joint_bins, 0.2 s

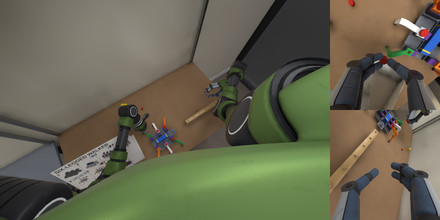R joints 45 25 58 0 -106 -117, 426 -458 184, 1 81 -59, 44 53 73, 27, tips 0 -22 146, 12 21 147, -12 22 147. L joints -25 -8 101 29 -110 64, 346 61 142, 10 8 -99, -83 -53 -13, 7, tips 0 12 145, 12 -13 146, -12 -12 146. Torso joints 845. Base. Camera 87 -21 1006, 36 -12 -93, -32 -95 0

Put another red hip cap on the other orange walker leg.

128 128 128 128 128 128 55 128 128 128 128 128 128 128 128 128 102 114 141 140 138 149 0 128 128 128 128 128 128 128 128 128 128 128 128 128
